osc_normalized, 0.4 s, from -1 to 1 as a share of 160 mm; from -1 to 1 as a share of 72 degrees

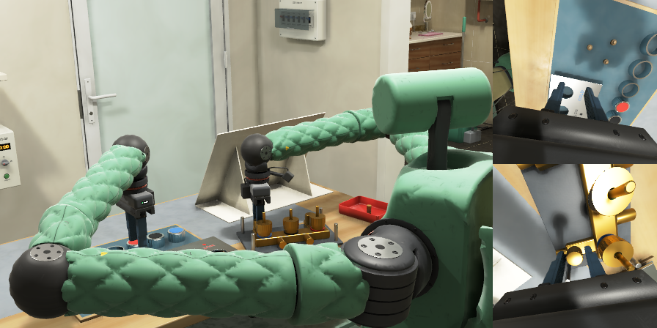R 619 -212 49, 0 0 -100, -70 71 0, 37. L 709 169 123, 0 0 -100, 94 -35 0, 38. Camera -335 1214 737, 55 -79 -29, -83 -56 -3

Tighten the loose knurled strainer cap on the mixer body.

[-0.001, 0.002, 0.004, 0.000, 0.000, 0.002, 1.00, 0.000, 0.000, 0.000, 0.000, 0.000, 0.000, 0.31]
